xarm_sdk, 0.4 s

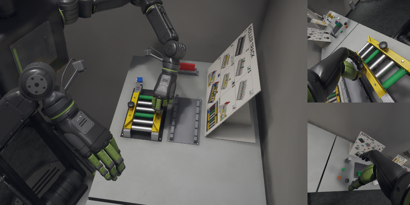R 487 -229 373, 0 0 -100, 100 0 0, 96, tips 15 -12 123, 21 106 124, 4 106 125, -13 107 122, -28 104 102. L 406 250 81, -1 1 -100, -12 99 1, 20, tips 14 -29 124, 24 -64 126, 6 -65 125, -10 -43 56, -22 -42 51. Base. Camera 807 -580 991, -33 64 -70, 88 47 1
right.set_servo_cartesian([487.5, -228.9, 373.1, -179.9, 0.0, 90.0])
right.set_gripper_position(850)
right.move_thumb(14.9, -11.9, 123.1)
right.move_index(21.1, 105.6, 124.2)
right.move_middle(3.9, 106.2, 125.3)
right.move_ring(-12.5, 106.7, 121.6)
right.move_little(-28.2, 104.4, 102.2)
left.set_servo_cartesian([405.8, 250.1, 80.8, 179.6, -0.7, -173.1])
left.set_gripper_position(178)
left.move_thumb(14.4, -29.4, 123.8)
left.move_index(23.7, -64.0, 125.6)
left.move_middle(5.8, -65.1, 125.2)
left.move_ring(-10.1, -43.2, 55.6)
left.move_little(-22.1, -42.3, 50.7)
base.move(0.0, 0.0, 0.0)

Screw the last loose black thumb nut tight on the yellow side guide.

right.set_servo_cartesian([487.3, -228.9, 373.1, -179.9, 0.0, 90.0])
left.set_servo_cartesian([407.2, 250.5, 80.7, 180.4, -0.5, -224.2])
left.set_gripper_position(49)
left.move_thumb(16.1, -41.6, 120.4)
left.move_index(22.8, -55.5, 123.6)
left.move_middle(5.8, -58.8, 123.4)
left.move_ring(-10.2, -43.6, 55.4)
left.move_little(-21.7, -42.3, 50.7)
